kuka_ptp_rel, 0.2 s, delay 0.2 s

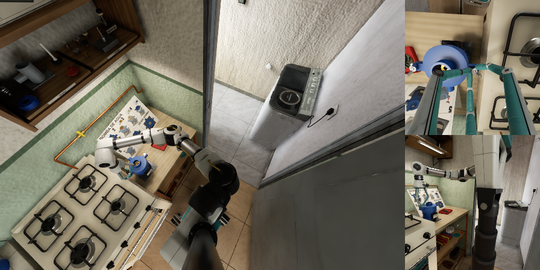R joints 68 13 -72 73 -115 96 165, 554 52 961, 0 0 -100, 33 94 0, 11, tips 0 -9 199, 18 4 200, -5 -6 196. Torso joints 480. Base. Camera 21 -58 1985, 28 -36 -89, -78 -62 0

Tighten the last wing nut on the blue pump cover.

PTP_REL {A1 0.89, A2 0.23, A3 0.49, A4 1.03, A5 0.73, A6 1.22, A7 0.63}
GRIP(22.3)
SET_thumb({thumb_x 0.0, thumb_y -9.1, thumb_z 0.2})
SET_index({index_x 4.5, index_y 3.9, index_z 0.1})
SET_middle({middle_x -9.1, middle_y 8.6, middle_z 1.9})
